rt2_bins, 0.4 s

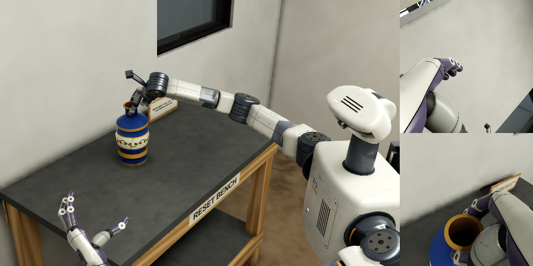R 613 -701 1082, 48 -13 -86, -15 -99 7, 39, tips 15 18 124, 23 71 125, 6 72 125, -10 43 56, -22 42 51. L 703 31 1192, -38 -84 38, -89 21 -41, 96, tips 16 22 117, 21 -116 118, 4 -117 119, -13 -117 116, -28 -114 95. Base. Camera 631 906 1879, -16 -86 -49, -99 15 4

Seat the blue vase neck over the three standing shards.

0 127 125 123 138 119 128 190 128 128 128 128 128 128 128 128 128 128 128 128 128 128 128 128 128 128 128 128 128 0 128 128 128 128 128 128 128 128 128 128 128 128 128 128 128 128 128 128
